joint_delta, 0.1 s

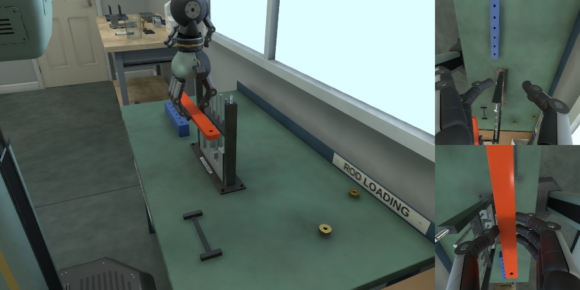R joints 106 34 -114 125 -71 2 -2, 416 -143 257, 0 0 -100, -100 -1 0, 24, tips 0 -21 144, 23 20 146, 0 20 146, -23 20 146. L joints 120 35 -123 102 -70 20 -28, 543 222 336, 0 0 -100, 100 -1 0, 52, tips 0 36 144, 23 -99 132, 0 -33 147, -23 -98 133. Torso joints 855. Base. Camera 213 -847 570, 31 81 -49, 93 -36 -1

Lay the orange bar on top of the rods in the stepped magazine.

R544439511458509567526485t500528487i500484494m500484494r500484494 L500500500500500500500500t500500500i500495496m500500500r500496496 B500500500
